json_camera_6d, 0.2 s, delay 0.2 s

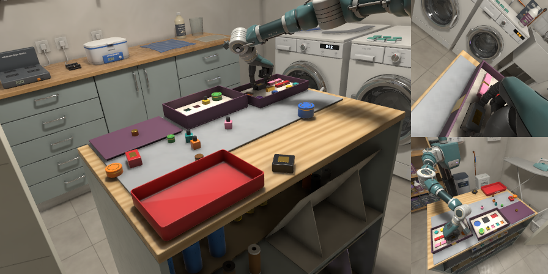R 222 -212 1271, 12 88 45, 81 -35 47, 27, tips 15 18 124, 15 74 125, 6 45 62, -10 42 56, -22 42 51. Base. Camera 449, -10 -89 -45
{"arm": {"position": [0.222, -0.212, 1.271], "rotation": [-0.570, -0.311, 0.760, 0.813, -0.349, 0.467], "gripper": 0.027, "thumb": [0.015, 0.018, 0.124], "index": [0.015, 0.074, 0.125], "middle": [0.006, 0.045, 0.062], "ring": [-0.010, 0.042, 0.056], "little": [-0.022, 0.042, 0.051]}, "base": [0.000, 0.000, 0.000]}

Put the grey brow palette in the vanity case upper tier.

{"arm": {"position": [0.222, -0.212, 1.272], "rotation": [-0.570, -0.311, 0.760, 0.813, -0.349, 0.467], "gripper": 0.029, "thumb": [0.015, 0.016, 0.124], "index": [0.015, 0.076, 0.125], "middle": [0.006, 0.044, 0.063], "ring": [-0.010, 0.043, 0.056], "little": [-0.021, 0.041, 0.052]}, "base": [0.000, 0.000, 0.000]}
